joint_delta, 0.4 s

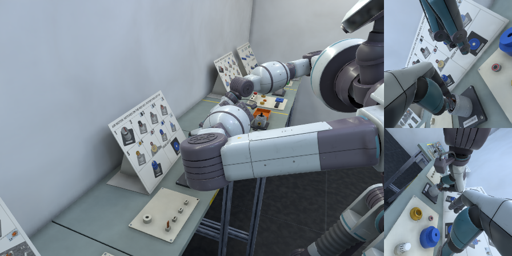R joints -39 76 44 133 76 -30 -34, 508 -378 118, 43 -7 -90, 51 85 17, 119, tips 21 -14 152, 30 130 154, 6 130 154. L joints 98 2 -102 110 26 -113 81, 565 -182 89, 27 43 -86, -95 25 -18, 0, tips 21 -47 153, 25 -66 155, 9 -55 79. Torso joints 490. Camera 529 755 684, 5 -90 -44, -100 -6 2

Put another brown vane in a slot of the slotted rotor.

R500500499500500501500500t500500500i500500500m500500500 L503500492499503505508500t501493498i501507498m500500500
